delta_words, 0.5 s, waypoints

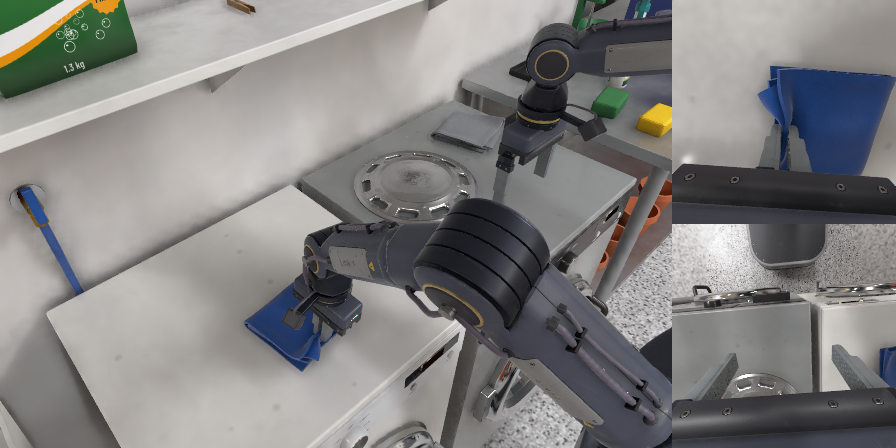R 294 522 687, 0 100 0, -75 0 -66, 110. L -47 730 550, -12 99 11, -73 -16 66, 7. Camera 757, -2 66 75, 100 3 0

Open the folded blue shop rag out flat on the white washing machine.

R right 0 tipaway 0 L right 6 up 4 near 7 tipaway 0 close 7
